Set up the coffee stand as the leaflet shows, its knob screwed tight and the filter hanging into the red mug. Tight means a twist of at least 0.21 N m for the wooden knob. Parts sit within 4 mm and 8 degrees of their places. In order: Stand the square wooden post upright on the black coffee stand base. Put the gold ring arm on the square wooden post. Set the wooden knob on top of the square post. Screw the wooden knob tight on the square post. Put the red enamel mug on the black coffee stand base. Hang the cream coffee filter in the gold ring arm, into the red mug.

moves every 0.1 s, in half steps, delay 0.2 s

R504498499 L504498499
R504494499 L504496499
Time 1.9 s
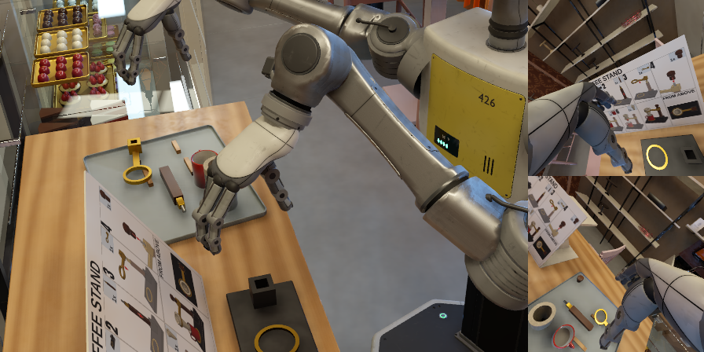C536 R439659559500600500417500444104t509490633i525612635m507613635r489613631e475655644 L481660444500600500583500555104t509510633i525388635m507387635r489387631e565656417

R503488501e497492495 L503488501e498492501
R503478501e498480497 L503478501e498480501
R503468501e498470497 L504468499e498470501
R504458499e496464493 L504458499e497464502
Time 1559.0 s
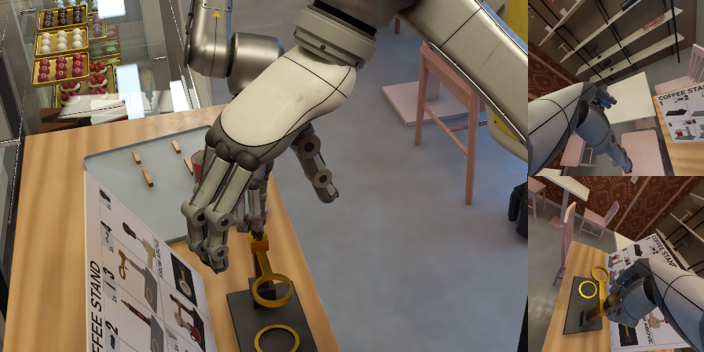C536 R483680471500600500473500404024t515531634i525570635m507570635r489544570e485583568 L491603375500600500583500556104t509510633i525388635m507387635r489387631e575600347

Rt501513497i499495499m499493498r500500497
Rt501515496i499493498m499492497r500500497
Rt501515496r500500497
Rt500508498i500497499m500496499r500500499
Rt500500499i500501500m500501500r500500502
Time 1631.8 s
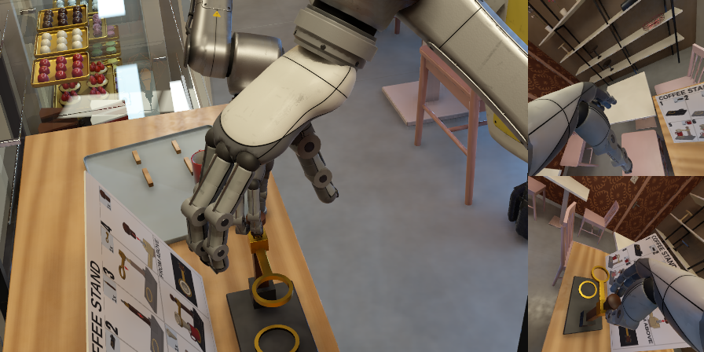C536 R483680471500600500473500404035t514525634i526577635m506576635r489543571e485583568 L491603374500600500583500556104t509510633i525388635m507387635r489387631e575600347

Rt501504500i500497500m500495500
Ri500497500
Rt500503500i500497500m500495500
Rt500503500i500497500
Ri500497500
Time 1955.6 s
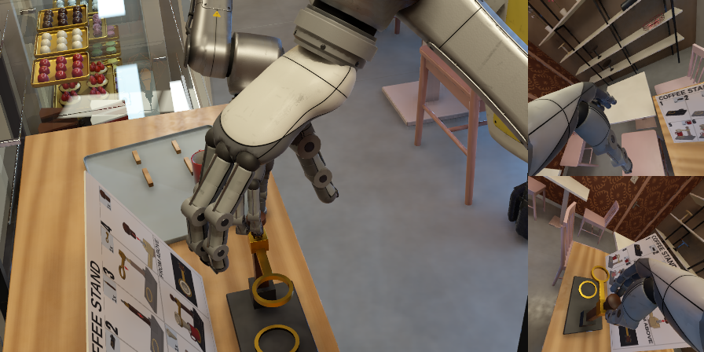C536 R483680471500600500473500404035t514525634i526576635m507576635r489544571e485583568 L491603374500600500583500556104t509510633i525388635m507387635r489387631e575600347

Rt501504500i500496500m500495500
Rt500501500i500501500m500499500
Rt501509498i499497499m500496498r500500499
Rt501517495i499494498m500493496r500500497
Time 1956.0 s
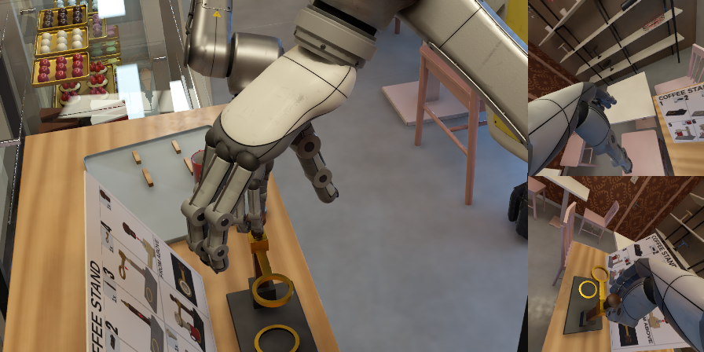C536 R483680471500600500473500404026t515529634i526572635m507571636r489544571e485583568 L491603375500600500583500556104t509510633i525388635m507387635r489387631e575600347

Rt502520494i499491498m500491496
Rt501519494r500500497
Rt501515496i499494499m499492498r500500497
Rt501515496r500500497
Rt501515496r500500497
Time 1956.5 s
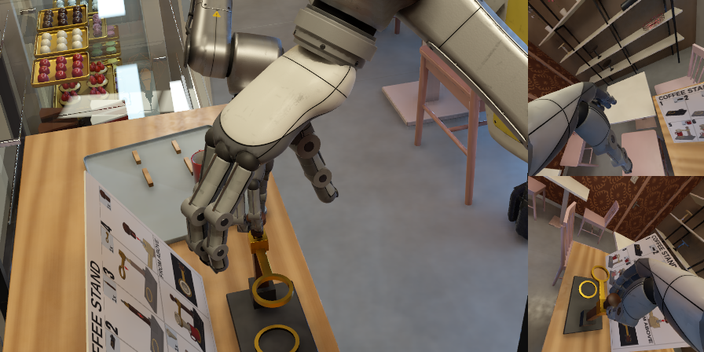C536 R483680471500600500473500404022t515532634i525570635m507570635r489544567e485583568 L491603375500600500583500556104t509510633i525388635m507387635r489387631e575600347

Rt501514496m500493497r500501497
Rt500507498i500497499m500497499r500500499
Rt500501500i501500500m501500500r500500502
Rt500499500i500501500m500501500
Rm500501500
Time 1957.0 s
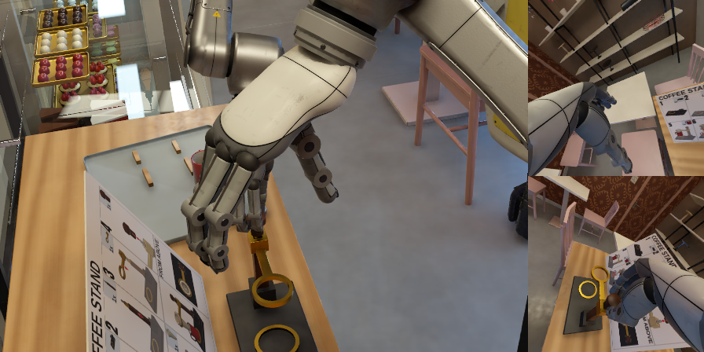C536 R483680471500600500473500404023t515531634i525570635m506570635r489544563e485583568 L491603374500600500583500556104t509510633i525388635m507387635r489387631e575600347

Ri499502500m500501500
Rt500499500m500502500
Rt499496500i500505500m500505500
Rt499495500m500505500r500499503
Rr500499504
Rt500499500r500500504
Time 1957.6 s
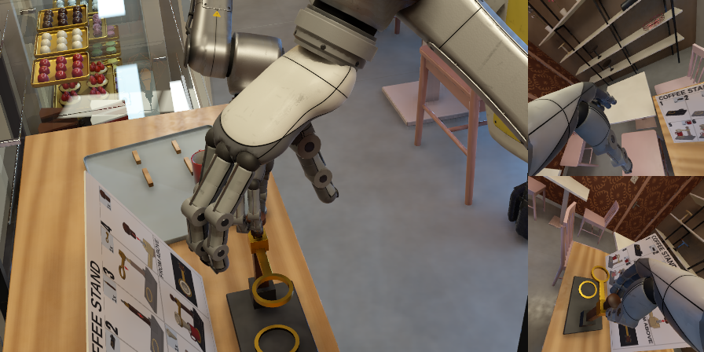C536 R483680471500600500473500404031t515527634i525574635m507574635r489544566e485583568 L491603374500600500583500556104t509510633i525388635m507387635r489387631e575600347

Rr500500503
hold
Rr500500501
hold
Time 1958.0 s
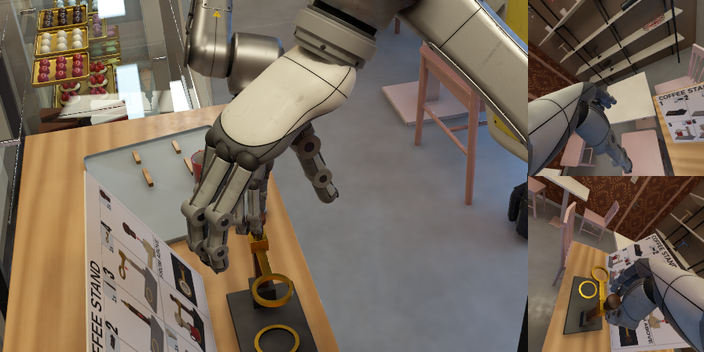C536 R483680471500600500473500404035t514525634i525576635m507576635r489543571e485583568 L491603375500600500583500556104t509510633i525388635m507387635r489387631e575600347

Rt501504500i500498500m500496500
Rt501505500i500496500m500495500
Rm500495500
Rt501504500i500496500m500495500
Rt500499500i500496500
Rt500503499i500499500m500498499
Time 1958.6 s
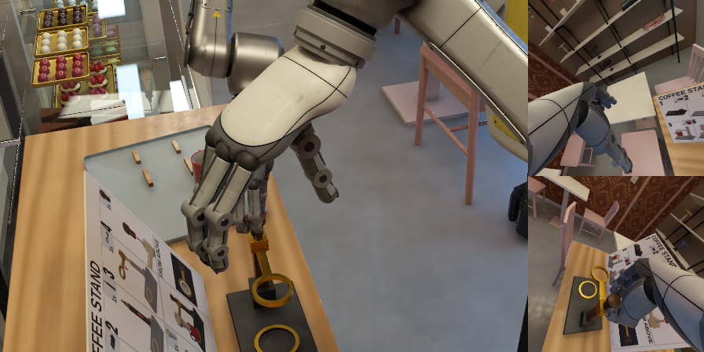C536 R483680471500600500473500404027t515529634i525572635m507571635r489543571e485583568 L491603375500600500583500556104t509510633i525388635m507387635r489387631e575600347

Rt501512497i500497499m500495498r500501498
Rt502520494i499494498m500492496r500500497
Rt502521494i499492498m500491496r500500497
Rt501517495i499493498m500491497r500500497
Rt501515496i499494498m500492497r500500497
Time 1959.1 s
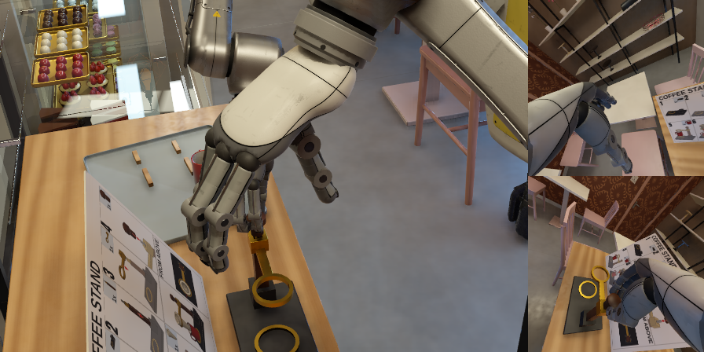C536 R483680471500600500473500404023t515531634i525570635m507570635r489544569e485583568 L491603374500600500583500556104t509510633i525388635m507387635r489387631e575600347

Rt501515496r500500497
Rt501515496r500500497
Rt500508498i500497499m500496498r500500499
Rt500501500i500500501m500499500r500500502
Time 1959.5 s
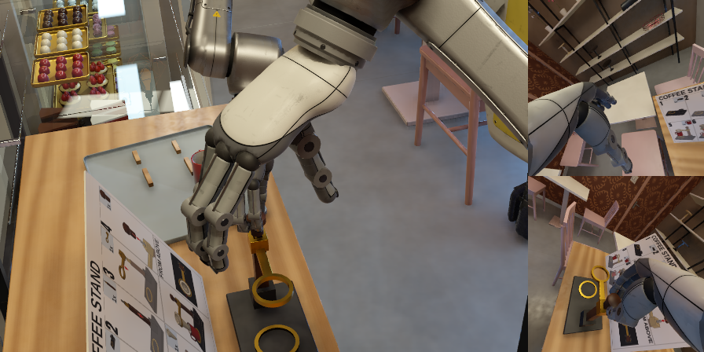C536 R483680471500600500473500404022t515531634i525570635m507570635r489544566e485583568 L491603375500600500583500556104t509510633i525388635m507387635r489387631e575600347

Rt500499500i500501500m500501500
hold
Rt500500499i500501500m500501500
Rt500499500i500502500m500501500
Rt499497500i500504500m500505500
Rt499496500i500503500m500504500
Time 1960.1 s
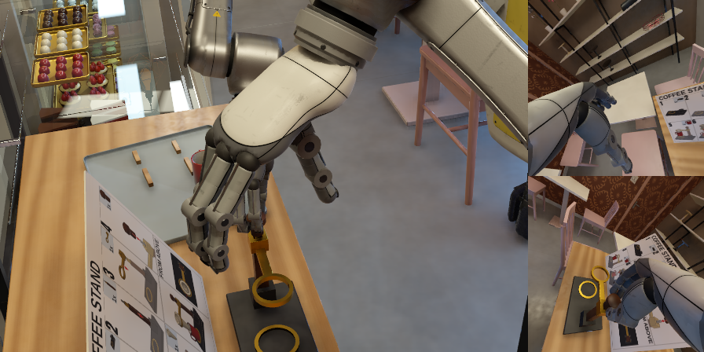C536 R483680471500600500473500404027t515529634i525572635m507571635r489544567e485583568 L491603374500600500583500556104t509510633i525388635m507387635r489387631e575600347

Rt500498500
Rt500499500i500501500m500502500r500500502
Ri500502500r500500503
Rt500499500r500500504
hold
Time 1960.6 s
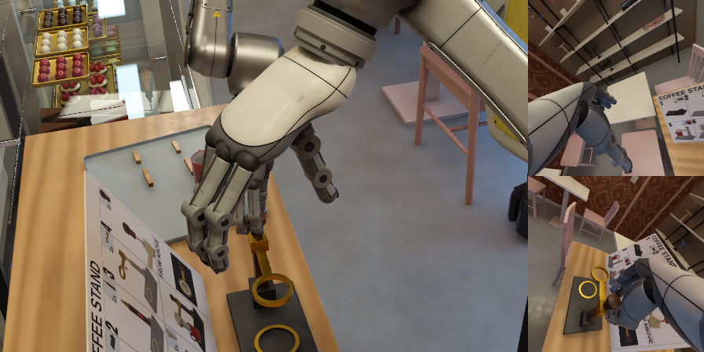C536 R483680471500600500473500404034t514526634i525575635m507576635r489544567e485583568 L491603374500600500583500556104t509510633i525388635m507387635r489387631e575600347

hold
Rt500503500i500498500m500496500
Rt501504500i500497500m500495500
Ri500497500m500495500
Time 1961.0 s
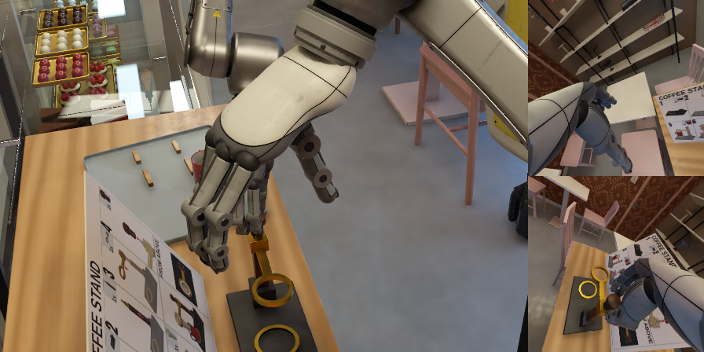C536 R483680471500600500473500404035t514525634i525576635m507576635r489544571e485583568 L491603374500600500583500556104t509510633i525388635m507387635r489387631e575600347

Rt500503500i500497500m500495500
Rt500503500i500497500
Ri500497501
Rt500499500i500499500
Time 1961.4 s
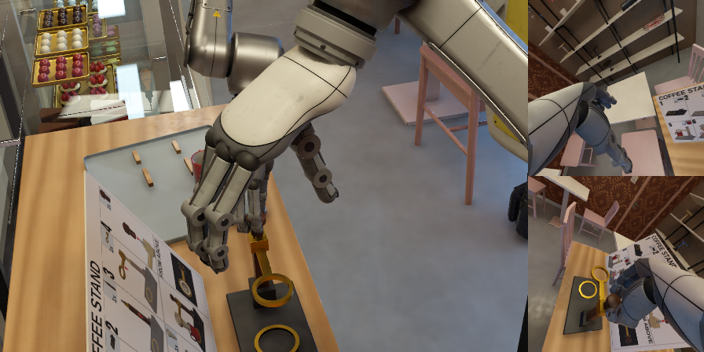C536 R483680471500600500473500404027t515529634i525572635m507571636r489544571e485583568 L491603375500600500583500556104t509510633i525388635m507387635r489387631e575600347

Rt500508498i500498499m499495498r500500499
Rt501517495i499494497m499491496r500500497
Rt502524493i499491497m499488495
Rt501519494i499493498m500490496r500500497
Rt500509498i500497500m500495499r500500499
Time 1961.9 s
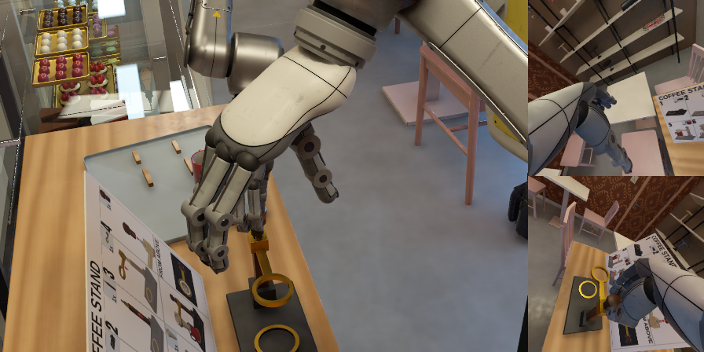C536 R483680471500600500473500404022t515531633i525569634m506569635r489544568e485583568 L491603375500600500583500556104t509510633i525388635m507387635r489387631e575600347

Rt500499500i500501500m500500501r500500502
Rt500499500m500501500
Rt500499500i500501500
Rt500499500i500501500m500501499
Rt500499500i500502500m500502500
Rt499497500i500503500m500504500
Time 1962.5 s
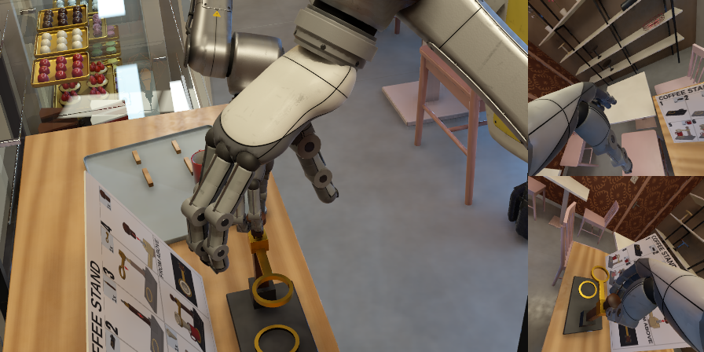C536 R483680471500600500473500404027t515528634i526571635m507571635r489544570e485583568 L491603374500600500583500556104t509510633i525388635m507387635r489387631e575600347

Ri500502500m500503500
Rm500503500
Ri500502500m500503500r500500501
Rt500499500i500502501
Ri500502501
hold
Ri500501500
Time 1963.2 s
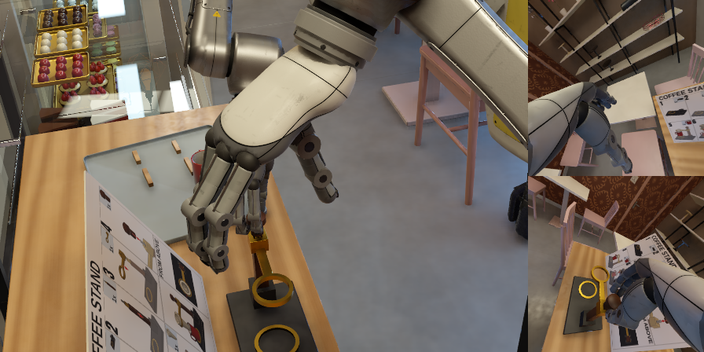C536 R483680471500600500473500404035t514525634i526576635m507577635r489544571e485583568 L491603374500600500583500556104t509510633i525388635m507387635r489387631e575600347

Rt500503500i500496500m500497500
Rt501504500i500495500m500495500
Ri500495500m500495500
Rt500503501i500496500m500495500
Rt500503501m500496500
Rt500499500i500499500m500499500
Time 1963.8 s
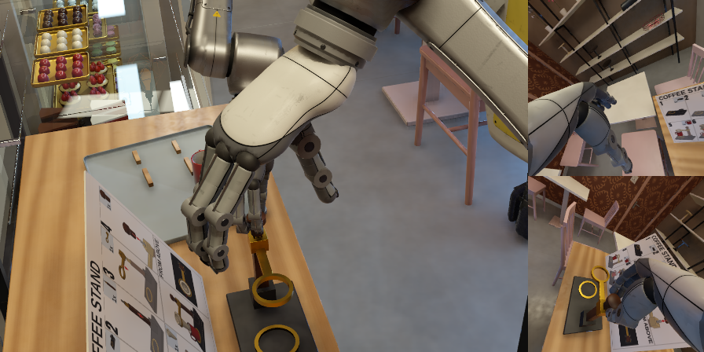C536 R483680471500600500473500404027t515529634i526571635m507572635r489544571e485583568 L491603375500600500583500556104t509510633i525388635m507387635r489387631e575600347

Rt501508497i499496498m500497498r500500499
Rt501516495i499492498m500493497r500500497
Rt501518495i499492498
Rt502520494i499490497m500491497r500500497
Rt501520494r500500497
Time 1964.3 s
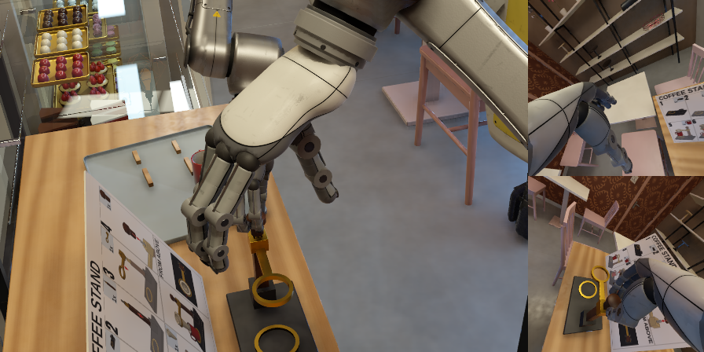C536 R483680471500600500473500404023t515531634i526569635m507569635r489544569e485583568 L491603374500600500583500556104t509510633i525388635m507387635r489387631e575600347

Rt502521494i498489497m499490497r500500497
Rt501520494r500500497
Rt501510498i499495499m500495499r500500499
Rt500500499i501500500m501500500r500500502
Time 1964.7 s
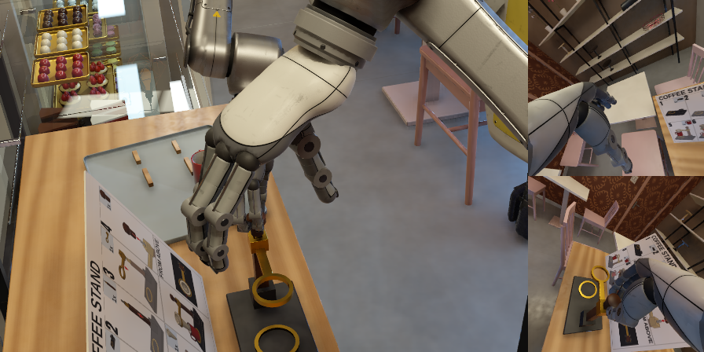C536 R483680471500600500473500404022t515531634i526568635m507569635r489544566e485583568 L491603375500600500583500556104t509510633i525388635m507387635r489387631e575600347

Rt500499500i500501500m501501500
hold
Rt500500499i500501500m500501500
Rt500500499i500501500m500502500
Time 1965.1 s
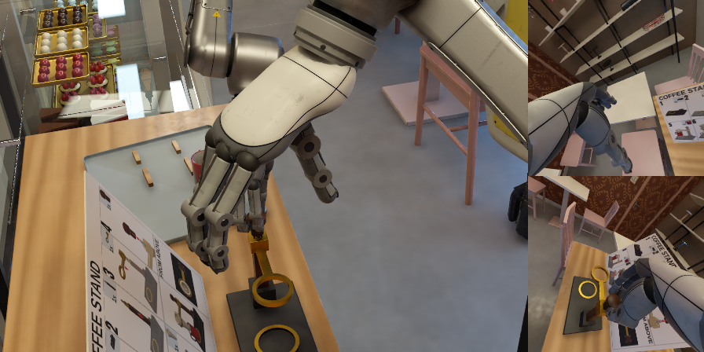C536 R483680471500600500473500404025t515529634i526570636m507570635r489544567e485583568 L491603374500600500583500556104t509510633i525388635m507387635r489387631e575600347

Rt499496499i500505499m500506499
Rt499495501i500506500m500506500r500500502
Rt499496501r500500503
Rt500499501r500500504
hold
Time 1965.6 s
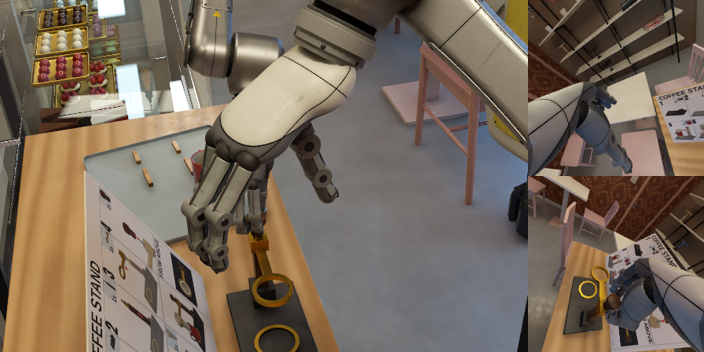C536 R483680471500600500473500404036t514524634i526576635m507577635r489544568e485583568 L491603374500600500583500556104t509510633i525388635m507387635r489387631e575600347

Ri499501500
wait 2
Rt501504500i500496500m500496500
Rt501505500i500495500m500495500
Ri500495500m500495500
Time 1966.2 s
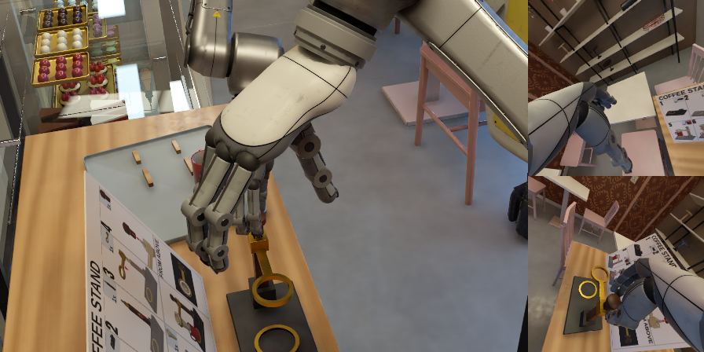C536 R483680471500600500473500404035t514525634i525576636m507576636r489544571e485583568 L491603374500600500583500556104t509510633i525388635m507387635r489387631e575600347

Rt501504500i500495500m500495500
Rt500499500i500499500m500499500
Rt500506499i500497499m500497499
Rt501515496i499494498m499493497r500500497
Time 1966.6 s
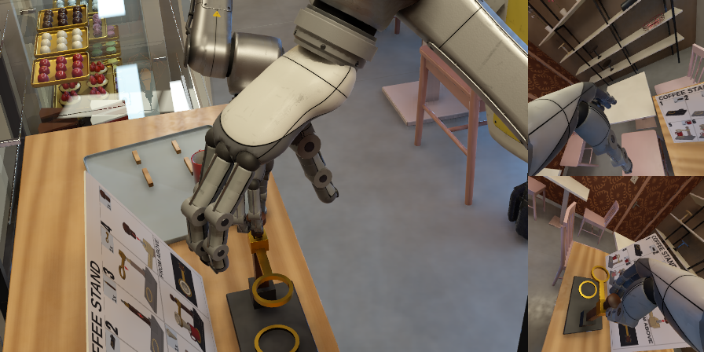C536 R483680471500600500473500404026t515529634i525570635m507571636r489544571e485583568 L491603375500600500583500556104t509510633i525388635m507387635r489387631e575600347

Rt502524492i499489496m499490495
Rt502522493r500500497
Rt502522493i499489497m500490496r500500497
Rt502522493i498489497r500500497
Rt502522493r500500497
